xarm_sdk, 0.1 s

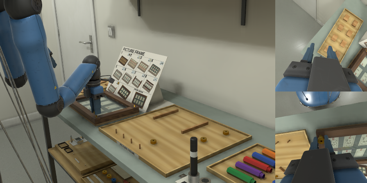R 385 -14 921, 0 0 -100, -4 100 0, 23. L 393 576 1034, 49 29 -82, 51 -86 0, 46. Base. Camera -209 -1311 1470, 51 80 -31, 83 -55 -5
right.set_servo_cartesian([385.2, -14.1, 920.6, -179.8, -0.1, -177.9])
right.set_gripper_position(212)
left.set_servo_cartesian([393.0, 575.8, 1034.1, -179.8, -34.6, 30.4])
left.set_gripper_position(418)
base.move(0.0, 0.0, 0.0)

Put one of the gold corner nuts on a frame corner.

right.set_servo_cartesian([383.9, -14.3, 919.4, -180.2, 0.2, -177.9])
right.set_gripper_position(3)
left.set_servo_cartesian([393.1, 575.9, 1034.1, -179.8, -34.6, 30.4])
base.move(0.0, 0.2, 0.0)
